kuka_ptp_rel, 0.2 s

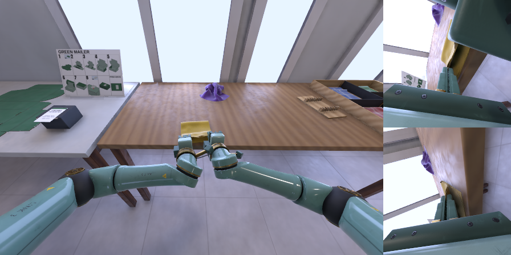R joints 61 29 -73 108 5 -80 13, 634 -83 30, 95 10 -31, -31 2 -95, 2. L joints 69 16 -86 103 18 -109 37, 610 27 31, 95 7 -31, -30 -8 -95, 2. Torso joints 191. Base. Head 0 42. Camera 219 0 449, 74 0 -67, 0 -100 0

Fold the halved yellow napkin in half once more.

R: PTP_REL {A1 0.07, A2 -0.07, A3 0.06, A4 -0.20, A5 0.68, A6 0.06, A7 -0.24}
R: GRIP(0.2)
L: PTP_REL {A1 -0.10, A2 -0.01, A3 0.19, A4 0.01, A5 0.51, A6 0.02, A7 -0.23}
L: GRIP(0.0)
